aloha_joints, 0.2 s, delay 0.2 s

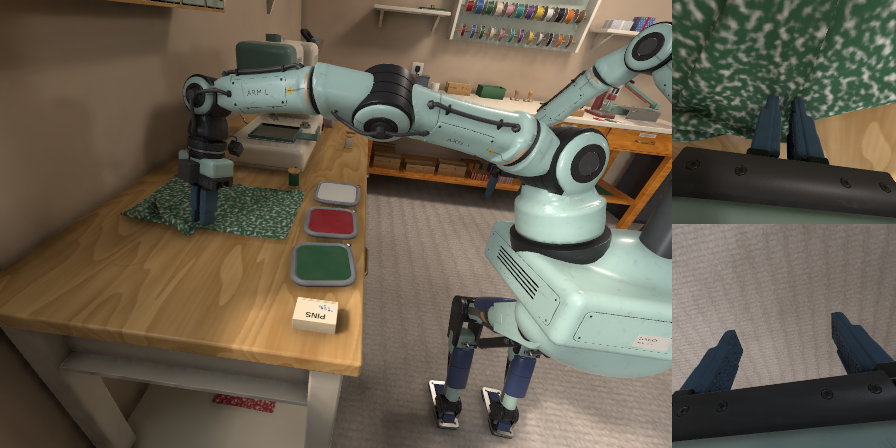R joints -38 52 -23 95 -7 35 28, 363 3 685, 0 0 -100, 0 100 0, 94. L joints -74 -57 -124 34 -53 77 78, -122 807 777, -22 10 -97, -44 -90 1, 13. Torso joints 241. Camera -610 524 1118, 84 3 -55, 10 -99 9
[-1.298, -0.986, -2.167, 0.601, -0.933, 1.340, 1.363, 0.14, -0.668, 0.904, -0.409, 1.658, -0.124, 0.602, 0.480, 1.00, 0.241]

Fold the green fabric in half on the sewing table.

[-1.360, -1.030, -2.177, 0.469, -0.944, 1.387, 1.313, 0.06, -0.669, 0.905, -0.409, 1.656, -0.124, 0.604, 0.481, 1.00, 0.241]
